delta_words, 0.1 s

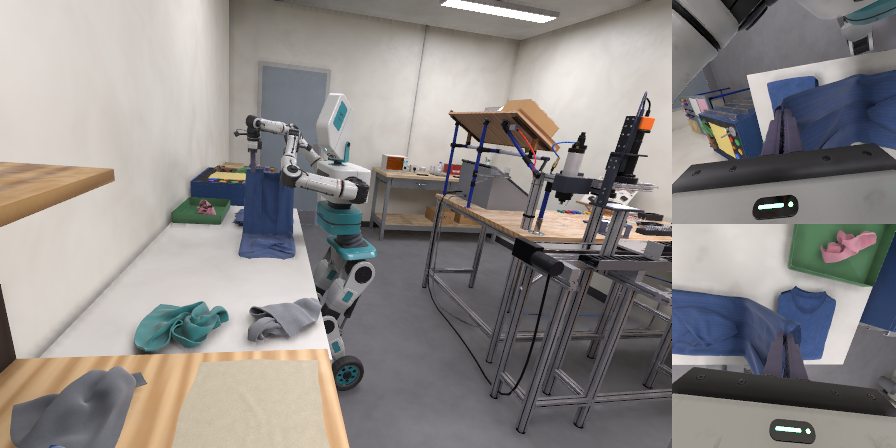R -428 292 1849, -4 98 21, -17 -21 96, 6. L -228 293 1878, -10 82 57, 14 58 -81, 3. Base. Camera 1455, 3 29 96, 100 -9 0

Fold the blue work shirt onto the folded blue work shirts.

R left 2 down 30 away 3 tipnear 1 close 2 L left 2 down 30 away 3 tipaway 0 close 2 B500500500
